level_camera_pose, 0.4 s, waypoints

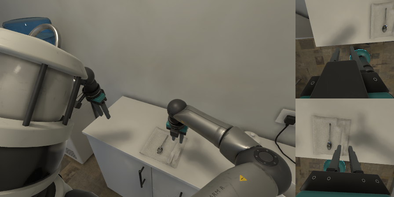R 114 553 449, 11 97 22, 88 0 -47, 24. L -224 470 537, 8 98 17, 88 1 -47, 34. Camera 676, -2 58 81, 100 4 0
R528638362511597522588500453024 L444617384508598517588501453034

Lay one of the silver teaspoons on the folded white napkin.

R536629351511597521588500452024 L444618384508598517588501453034
